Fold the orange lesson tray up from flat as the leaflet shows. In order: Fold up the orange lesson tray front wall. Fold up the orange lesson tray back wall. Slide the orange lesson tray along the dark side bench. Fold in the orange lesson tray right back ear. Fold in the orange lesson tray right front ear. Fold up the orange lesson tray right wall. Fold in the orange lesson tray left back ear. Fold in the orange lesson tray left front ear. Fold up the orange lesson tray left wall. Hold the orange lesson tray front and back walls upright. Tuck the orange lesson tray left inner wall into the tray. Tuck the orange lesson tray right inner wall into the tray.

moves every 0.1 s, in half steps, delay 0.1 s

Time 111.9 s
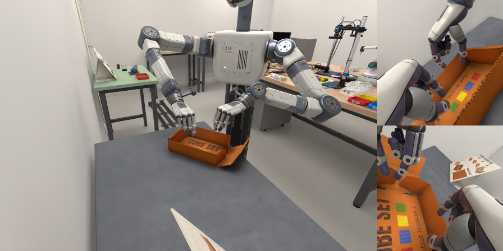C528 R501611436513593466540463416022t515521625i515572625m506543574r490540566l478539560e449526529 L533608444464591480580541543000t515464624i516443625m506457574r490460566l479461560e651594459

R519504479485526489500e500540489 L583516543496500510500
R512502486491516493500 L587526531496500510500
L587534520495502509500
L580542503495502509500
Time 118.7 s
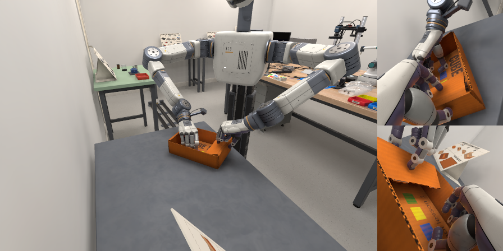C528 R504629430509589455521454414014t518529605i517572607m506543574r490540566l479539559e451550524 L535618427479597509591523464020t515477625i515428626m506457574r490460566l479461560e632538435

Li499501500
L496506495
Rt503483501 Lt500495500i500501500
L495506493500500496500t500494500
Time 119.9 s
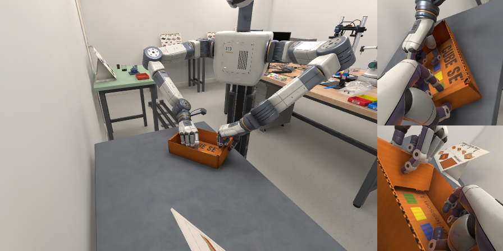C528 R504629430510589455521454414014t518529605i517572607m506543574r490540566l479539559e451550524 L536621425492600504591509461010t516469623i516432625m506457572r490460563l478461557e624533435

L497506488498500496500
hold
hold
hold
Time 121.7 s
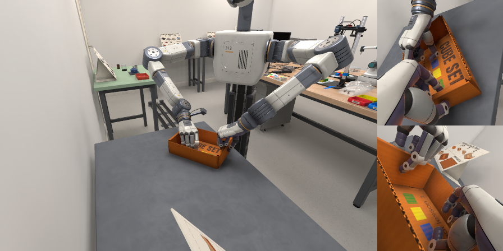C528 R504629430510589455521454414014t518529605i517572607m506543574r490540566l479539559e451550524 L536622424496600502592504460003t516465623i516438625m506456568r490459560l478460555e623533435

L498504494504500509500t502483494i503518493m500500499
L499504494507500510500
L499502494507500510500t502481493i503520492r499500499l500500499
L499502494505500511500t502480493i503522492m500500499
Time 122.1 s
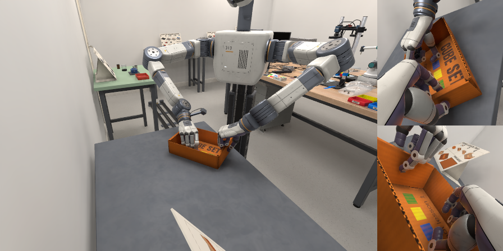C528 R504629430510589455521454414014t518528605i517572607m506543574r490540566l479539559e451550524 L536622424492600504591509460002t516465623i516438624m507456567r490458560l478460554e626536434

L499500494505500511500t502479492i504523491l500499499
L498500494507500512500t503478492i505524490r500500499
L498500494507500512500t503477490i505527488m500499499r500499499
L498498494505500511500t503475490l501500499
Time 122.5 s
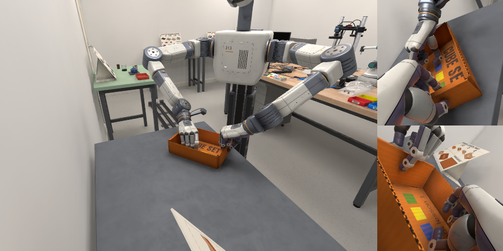C528 R504629430510589455521454414014t518528605i517572607m506543574r490540566l479539559e451550524 L537622424483598508590518461001t515464623i515439625m507456566r490458559l478459553e631540435

L498498494505500511500t503475489i505527487
Lt503474488m500500499r500500499
Lt503472487i504525487
Li504526486m500500499l500500499
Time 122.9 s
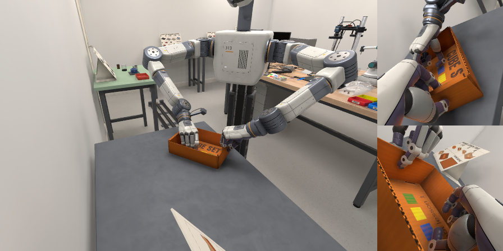C528 R504629430510589455521454414014t518528605i517572607m506543574r490540566l479539559e451550524 L537621424477597510589525461000t516462623i517444624m507455565r490458558l479459552e634544435

Lt504471486i505527486r500499499
Lt504470485i505528485m500500499l500499499
hold
L494502496499500498500t504471486i506527486r500500499
L493510499495500487500t504474488i505524488
L491520499490500476500t503476490i504521490
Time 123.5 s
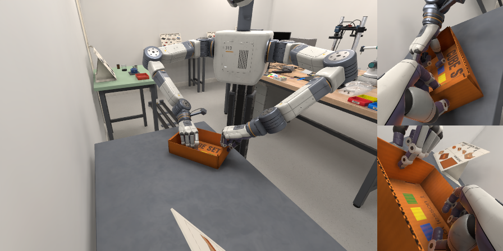C528 R504629430509589455521454414014t518528605i517572607m506543574r490540566l479539559e451550524 L537621424478597510589524461000t516462623i516444624m507455563r490457556l478458551e634544435

Rt503484501 L491530499491500473500t503479491i504519491
L493540499492500477500t503480492i504518492
L495548498495500483500t502480492
L497554499497500488500t502476490i502520490
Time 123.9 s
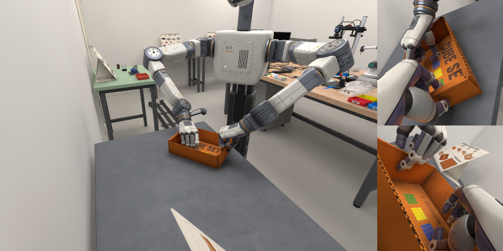C528 R504629431509588454522453414014t517528605i517572607m506543574r490540566l479539559e451550524 L536623424493600502592507460000t517463623i523445624m507455563r490457556l478458551e626536434

Rt503483501 L501556502500500489500t502473488i494520490m500500501
L501560502501502491500t502471487i496521489
Rt503483501 Lt503469485i503524487
L503558497t504468486i504522488
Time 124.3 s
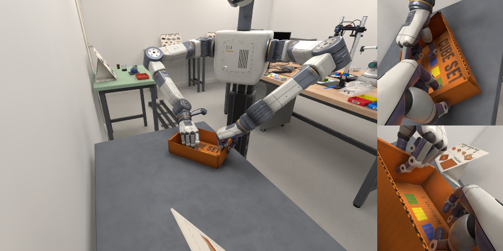C528 R505629431509588454522453415014t516529605i517572607m506543574r490540566l479539559e451551524 L536624424497600499592503461000t515465624i518448623m507454559r490457556l478458551e622534434

Lt504469486
Rt503483501 Li503520489
Lt504470487i503519490
hold
R501542506t502475504i499507502 L503550497t503479493i502513494m500500502
R500524504t502474504 L503526501505500496500t501494498i500504498m500500501
R499506503t502473504 L503506503t500501500i499499500
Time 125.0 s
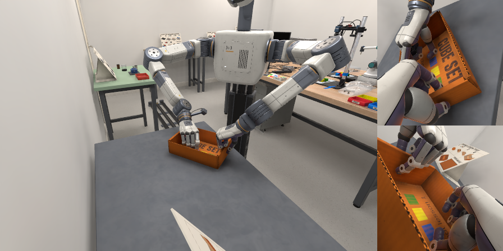C528 R505629431510588454522453415017t516527607i516576609m506543574r490540566l479539559e451551524 L536624424497600499592502460000t515466624i520448623m507454559r490457556l478458551e621534434

R497506503 L502502504t500503500i498497500
R498500505t501486499e495508509 L503492503t500506500i498495500r500500501
R498466512t500492499e491476510 L506458504t501519500i498478502m500502507r500502504l500500503e523484503
R495430515e483446520 L510426502501498502500i497472501m500502509r500501503l501502505
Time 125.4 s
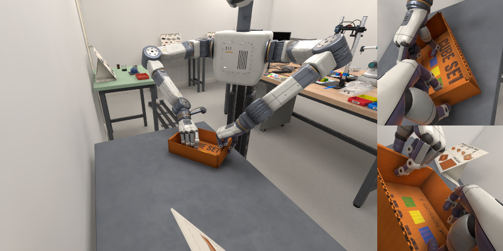C528 R504627431511588455521453414039t518507610i516579609m506543574r490540566l479539559e451549525 L536622425499600501592501460008t514471624i517442623m507455560r490457557l478458551e622532435

R485418526499496498500t498505499e477434538 L518424501501490508500t500512500i498481501m500501506r500502507l501503504
R476430545502492499500t498509499e473436553 L530440505503484512500t500503500i499495500m499500506r500501505l500502504
R465446567503490501500t498508499e465450576 L543456510503478518500m499500506r500501505l500501504
R459454578503490503500 L549462512505474522500r500500502
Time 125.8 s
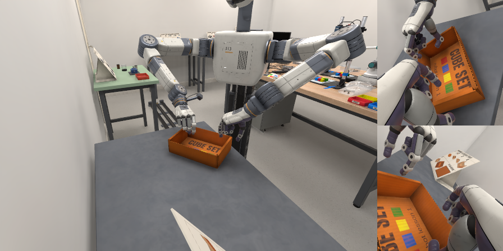C528 R501611439513588455524453415035t516511608i516579609m506543574r490540566l479539559e446536532 L541607425492600501594508468033t515486624i515420625m506457570r490460564l478461557e633525437

R456462586505488502500 L551470513505472522500r500500502
R454460587505488502500 L551470513503472523500e597514535
R452460588507488501500 L551472513503472523500e602528541
R453462583507488501500 L550472511505472522500m500500501e596534546
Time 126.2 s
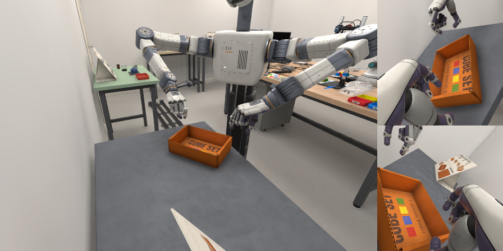C528 R490601459515590459532457416032t515514608i516579609m506543574r490540566l479539559e438526560 L552599428473596500596527492032t515485624i515421625m506457574r490460566l478461559e660526446

R458466574504488500500 L547476508504474520500e583534547
R463468566504490500500 L541478509503478518500e570532546
R472478551504492500500 L529482507502484514500e551524537
R485490526 L516494502e526512520
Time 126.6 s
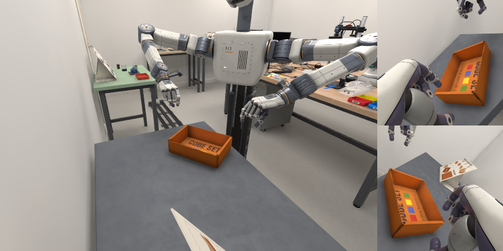C528 R483594473517591462538458417032t515514608i516579609m506543574r490540566l479539559e438524576 L560594430461592497592539507032t515485624i515421625m506457574r490460566l478461559e673531454

Le506504504
L498504496
hold
hold
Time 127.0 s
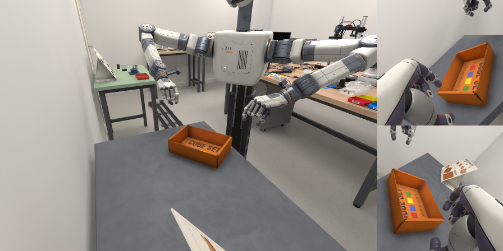C528 R482594474518591463539459417032t515514608i516579609m506543574r490540566l479539559e438523580 L561593430460591496591541509032t515485624i515421625m506457574r490460566l478461559e676533456

hold
hold
hold
L500502500
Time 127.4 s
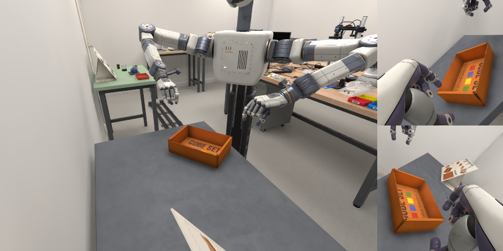C528 R482594475518591463539459417032t515514608i516579609m506543574r490540566l479539559e438523580 L561593430460591496591541509032t515485624i515421625m506457574r490460566l478461559e676533456

hold
hold
hold
hold
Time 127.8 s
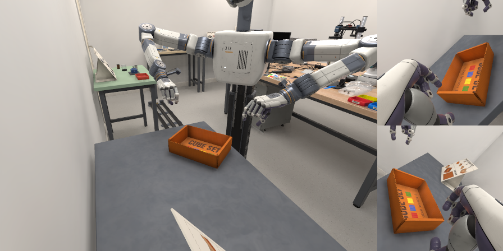C528 R482594475518591463539459417032t515514608i516579609m506543574r490540566l479539559e438523580 L561593430460591496591540509032t515485624i515421625m506457574r490460566l478461559e676533456

hold
hold
hold
hold
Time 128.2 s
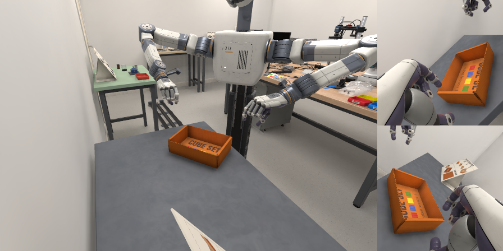C528 R482594474518591463539459417032t515514608i516579609m506543574r490540566l479539559e438523580 L561593430460591496591540509032t515485624i515421625m506457574r490460566l478461559e676533456

done
